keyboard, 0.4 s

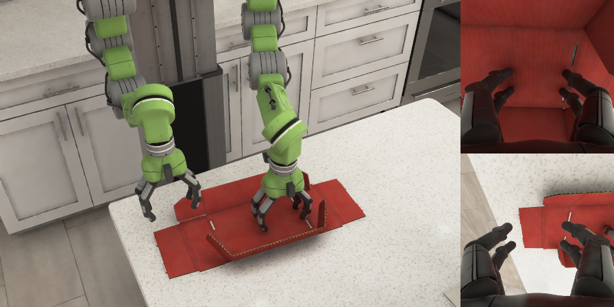R -158 825 811, 4 99 -9, 93 -1 36, 80, tips 18 -48 147, 18 48 147, -18 48 147, -18 -48 147. L 93 905 848, 0 100 -1, 94 0 35, 79, tips 18 48 147, 18 -47 147, -18 -49 147, -18 48 147. Base. Camera 923, -2 64 77, 100 3 0

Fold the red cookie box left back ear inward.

R> a36 f4 w81 L> z3 middle 0 1 -1
